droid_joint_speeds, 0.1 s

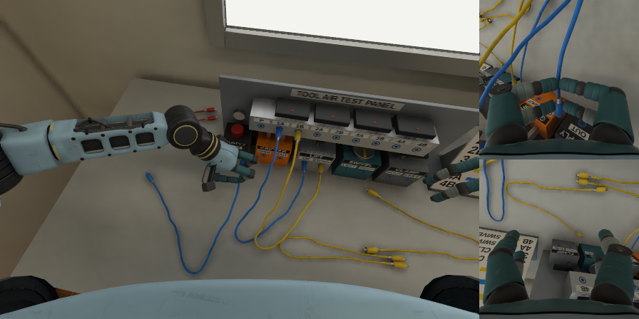R joints 115 113 -112 126 83 -97 -75, 302 -450 191, 0 0 -100, 0 100 0, 112, tips 19 -66 131, 19 66 131, -19 66 131, -19 -66 131. L joints 67 38 -93 107 86 -50 -38, 387 -11 73, -8 -55 -83, 16 82 -56, 0, tips 19 7 107, 19 -7 107, -19 -11 107, -19 12 107. Torso joints 753. Base. Head 0 60. Camera 119 -1 617, 51 0 -86, 0 -100 0

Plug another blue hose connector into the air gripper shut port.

[0.00, 0.01, 0.00, 0.01, 0.00, 0.00, 0.01, 0.00, 0.000, 0.000, 0.000, 0.000, 0.000, 0.000, 0.000, 0.000, 0.000, 0.000, 0.000, 0.000, -0.15, -0.73, -0.06, -0.58, -0.26, 0.09, 0.24, 1.00, 0.000, 0.000, 0.000, 0.000, 0.000, 0.000, 0.000, 0.000, 0.000, 0.000, 0.000, 0.000, 0.000, 0.000, 0.000, 0.00, 0.00, 0.00]
